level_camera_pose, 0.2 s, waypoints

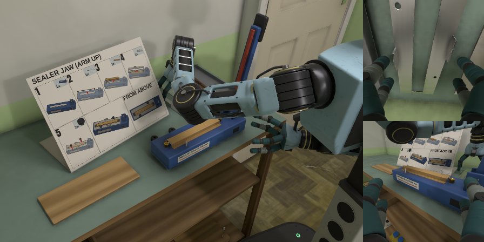R 259 665 803, -98 2 18, 18 -1 98, 112, tips 19 -66 131, 19 66 131, -19 66 131, -19 -66 131. L -17 721 1112, -19 97 18, -69 0 -72, 96, tips 19 56 131, 19 -56 132, -19 -55 131, -19 55 132. Base. Camera 757, 2 62 79, 100 -4 0
R565666451402502518518499598112t500500500i500500500m500500500r500500500 L496680528481597518431500428096t500500500i500500500m500500500r500500500 B500500500

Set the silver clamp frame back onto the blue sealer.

R565666451402501518518499598112 L496682528481597518431500428096
